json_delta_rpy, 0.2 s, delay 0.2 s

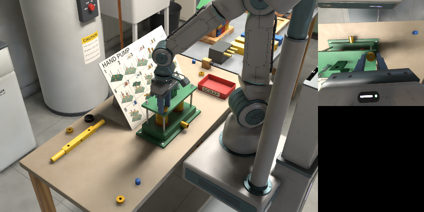R 332 114 169, 0 0 -100, -10 99 0, 33. Base. Camera -292 920 965, 49 -62 -61, -78 -63 0

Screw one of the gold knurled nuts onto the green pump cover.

{"arm": {"position": {"x": -0.1, "y": 0.2, "z": -1.7}, "rotation": {"roll": -0.1, "pitch": 0.1, "yaw": 1.5}}}
